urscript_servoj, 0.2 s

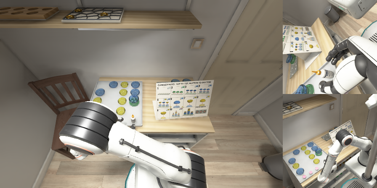R joints -77 45 113 -70 95 -124, 350 255 106, 91 -32 -26, -41 -82 -40, 65, tips 21 23 177, 34 110 178, 9 110 178, -14 57 94, -30 56 85. Torso joints 586. Base. Head 0 50. Camera 17 159 828, 64 0 -77, 0 -100 0
servoj([-1.3357, 0.7910, 1.9664, -1.2148, 1.6604, -2.1667])
rq_move(133)
set_thumb([0.021, 0.023, 0.177])
set_index([0.034, 0.110, 0.178])
set_middle([0.009, 0.110, 0.178])
set_ring([-0.014, 0.057, 0.094])
set_little([-0.030, 0.056, 0.085])
set_torso([0.586])
set_base([0.000, 0.000, 0.0000])
set_head([-0.0012, 0.8808])

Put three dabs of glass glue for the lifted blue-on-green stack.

servoj([-1.3545, 0.8154, 2.0002, -1.2609, 1.6720, -2.2476])
set_ring([-0.014, 0.058, 0.094])
set_little([-0.030, 0.056, 0.084])
